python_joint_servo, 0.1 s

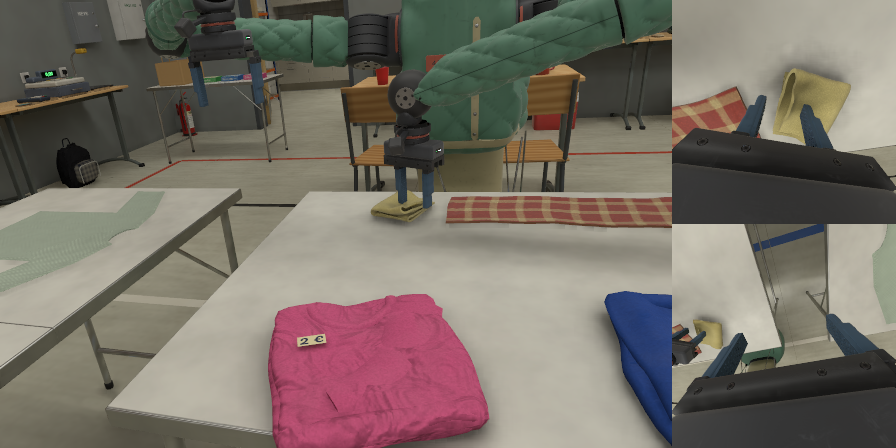R joints 112 73 -97 120 -78 99 -132, 617 -409 986, 0 0 -100, 0 -100 0, 110. L joints 101 22 -110 121 -89 71 -109, 561 -66 759, -1 0 -100, -44 -90 0, 48. Torso joints 497. Camera 1481 53 1100, -88 -28 -38, -26 96 -9
right.servo_j([1.960, 1.272, -1.697, 2.102, -1.353, 1.721, -2.302])
right.gripper.move(0.110)
left.servo_j([1.763, 0.379, -1.919, 2.112, -1.556, 1.244, -1.901])
left.gripper.move(0.048)
torso.move(0.497)

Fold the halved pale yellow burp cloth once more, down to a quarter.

left.servo_j([1.752, 0.377, -1.927, 2.110, -1.572, 1.239, -1.898])
left.gripper.move(0.045)
